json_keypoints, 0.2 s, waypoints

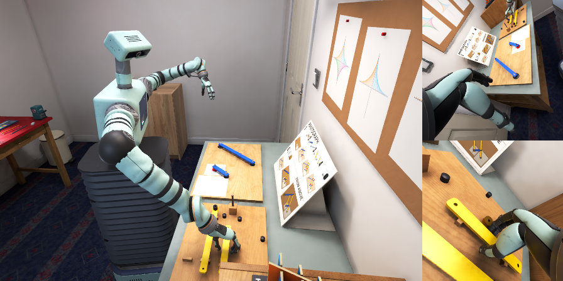R 409 -548 30, 0 0 -100, 97 -24 0, 32, tips 12 17 105, 18 62 105, 4 61 105. L 420 368 273, 0 0 -100, -50 87 0, 81, tips 13 10 103, 18 -89 104, 3 -90 105. Base. Camera 348 -1105 734, 5 88 -46, 100 -8 -5
{"right": {"points": [409.8, -547.9, 150.3, 384.2, -541.6, 30.4, 434.3, -553.9, 30.2], "thumb": [12.3, 17.3, 104.7], "index": [17.8, 61.6, 105.0], "middle": [3.7, 61.3, 105.0]}, "left": {"points": [420.1, 367.8, 393.0, 395.0, 411.8, 273.2, 445.4, 324.7, 272.9], "thumb": [12.8, 10.3, 103.3], "index": [17.8, -89.0, 104.3], "middle": [3.4, -89.5, 105.2]}, "base": [0.0, 0.0, 0.000]}

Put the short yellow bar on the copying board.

{"right": {"points": [409.1, -548.0, 152.2, 383.7, -541.7, 32.3, 433.6, -554.0, 32.1], "thumb": [12.4, 17.1, 104.7], "index": [17.8, 61.8, 105.0]}, "left": {"points": [420.2, 368.0, 392.9, 395.0, 412.0, 273.0, 445.4, 324.9, 272.7]}, "base": [0.1, -0.2, 0.000]}
